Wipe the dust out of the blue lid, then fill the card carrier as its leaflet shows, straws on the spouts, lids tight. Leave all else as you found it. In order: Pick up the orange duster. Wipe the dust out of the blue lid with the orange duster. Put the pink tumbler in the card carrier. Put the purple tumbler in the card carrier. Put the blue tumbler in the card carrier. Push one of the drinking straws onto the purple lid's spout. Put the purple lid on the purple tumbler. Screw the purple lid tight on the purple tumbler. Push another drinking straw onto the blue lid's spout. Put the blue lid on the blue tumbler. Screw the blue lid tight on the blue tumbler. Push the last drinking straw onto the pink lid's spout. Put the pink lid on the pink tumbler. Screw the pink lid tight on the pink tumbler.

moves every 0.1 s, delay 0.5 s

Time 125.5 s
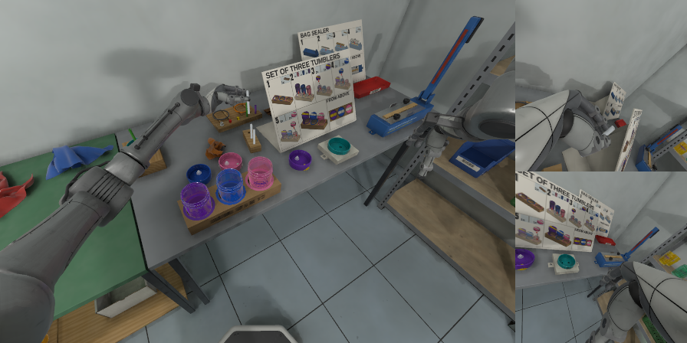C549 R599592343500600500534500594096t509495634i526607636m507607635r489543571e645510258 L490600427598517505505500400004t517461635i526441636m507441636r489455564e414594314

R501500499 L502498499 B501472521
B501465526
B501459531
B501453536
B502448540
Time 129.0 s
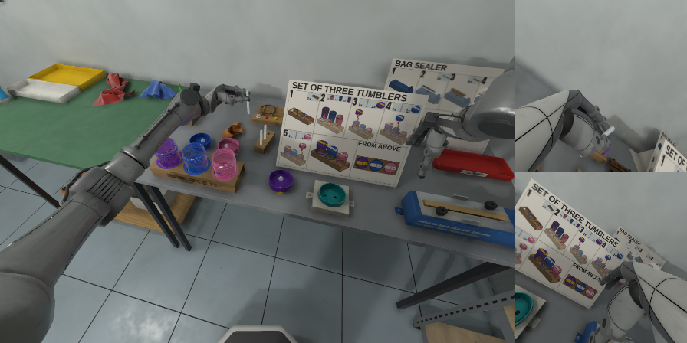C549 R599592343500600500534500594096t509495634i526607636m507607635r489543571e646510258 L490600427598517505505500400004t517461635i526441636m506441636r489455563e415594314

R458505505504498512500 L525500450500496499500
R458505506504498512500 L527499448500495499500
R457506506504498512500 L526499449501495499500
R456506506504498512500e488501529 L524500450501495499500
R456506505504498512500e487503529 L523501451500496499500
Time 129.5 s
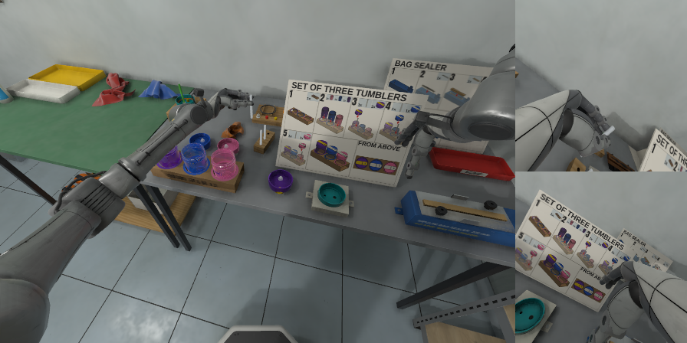C549 R588593345490600503532501595101t509493634i526609636m507609635r489543571e644510264 L495600416598518509510500400004t517461635i526441636m506441636r489455563e410603306

R456505506504498512500e487506529 L523501451500495499500e525527463
R457506506504498512500e487510529 L524501451500495499500t501492497i499503499e514519468
R458508506504498512500e487514529 L523503453500496499500e506515472
R464514505503498510500e487518528 L518512463500497499500e501511477
R472521505503499506500 L512523474e501510478
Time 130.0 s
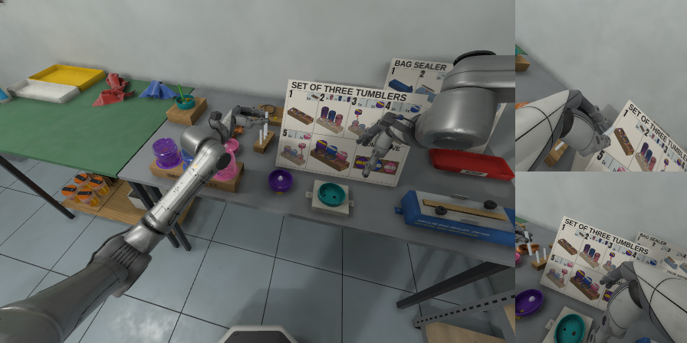C549 R567596349471595508529501596101t509493634i526609636m507610635r489543571e639510275 L507600393597518518518500402004t517461635i526441636m506441636r489455563e422624288

R481527505502500503500 L506533487500500500500e503509478
R487530505 L502537495e504508481
R492525503 L500532498e502505487
R494517502 L499522499e501503492
R497508500 L499510499e501501497
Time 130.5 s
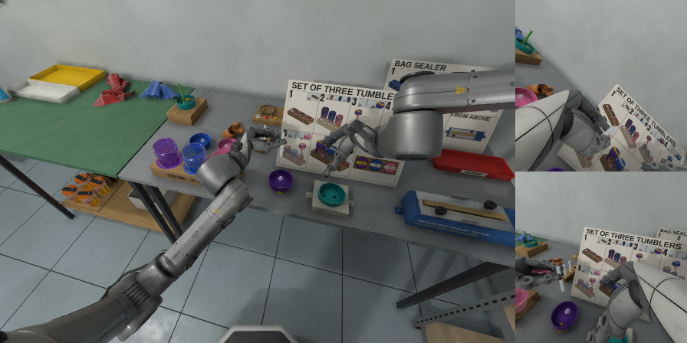C549 R544603353453587512525500597101t509493634i526609636m507610635r489543571e632518293 L518605370595518526527500404004t517461634i526441636m506441636r489455563e430636269

hold
R499499498
L499499499
hold
hold
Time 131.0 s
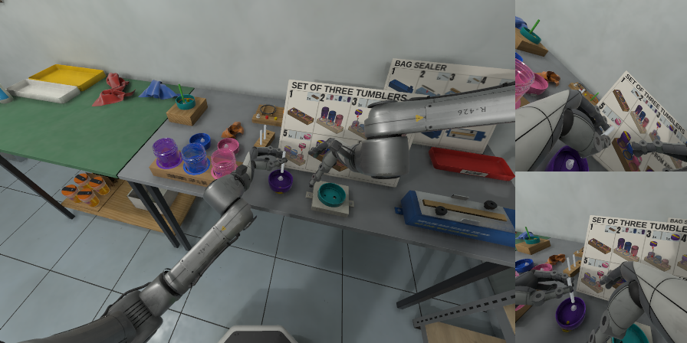C549 R540614355452587513525500597101t509493634i526609636m507610635r489543571e628526299 L519619369595518526526500404004t517461634i526441636m506441636r489455563e431639262

L499500500
L498500500
hold
hold
hold
L499501499
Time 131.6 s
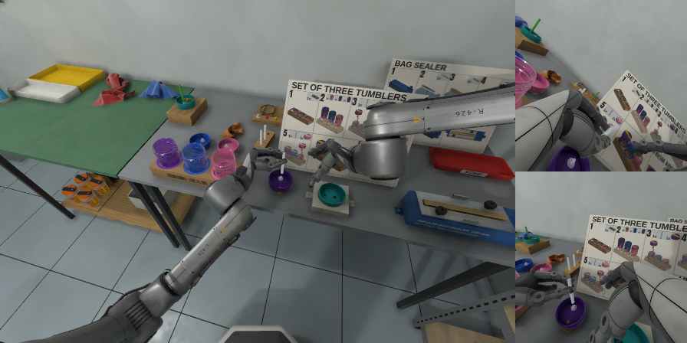C549 R540614355452587513526500597101t509493634i526609636m507610635r489543571e628527300 L519619369595518526526500404004t517461634i526441636m506441636r489455563e431639262

L499503499t500492498
L499506499
L499508500
L498506500
L498504499
hold
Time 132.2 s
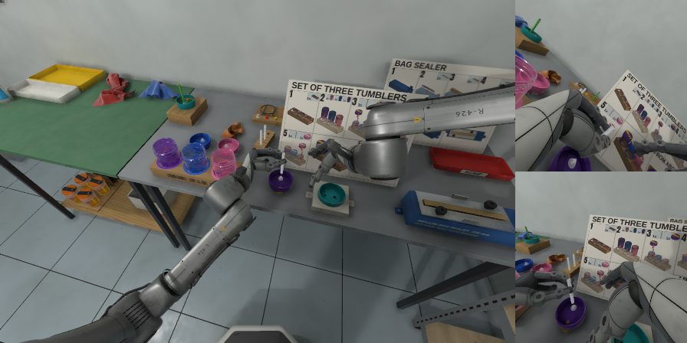C549 R540614355452587513526500597101t509493634i526609636m507610635r489543571e628527300 L519620369595518526526500404004t517461634i526441636m506441636r489455563e431639262

hold
hold
hold
L500499498
hold
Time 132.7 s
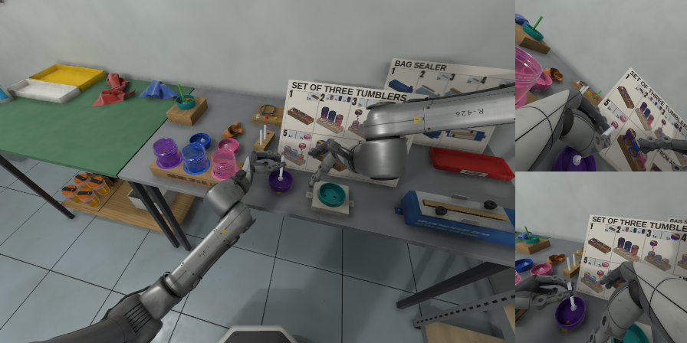C549 R540614355452587513526500597101t509493634i526609636m507610635r489543571e628527300 L518624369595518526526500404004t517461634i526441636m506441636r489455563e432639260

hold
Lt500492498
hold
Lt500492498
Lt500492498
Lt500492498
Lt500492498
L498499500t500492498
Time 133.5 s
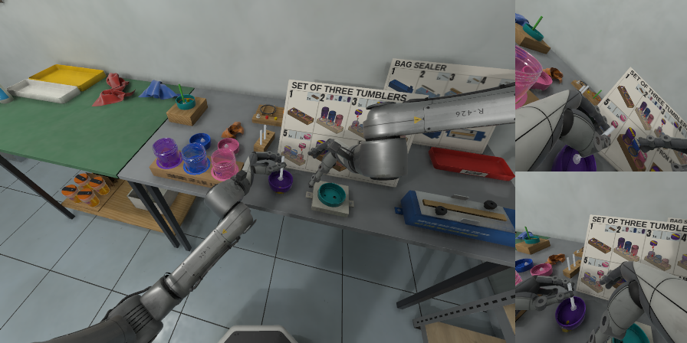C549 R540614355452587513526500597101t509493634i526609636m507610635r489543571e628527300 L519624369595518526526500404004t517461634i526441636m506441636r489455563e432639260

Lt500492498
Lt500492497
Lt500492497
Lt500492497
Lt500492498
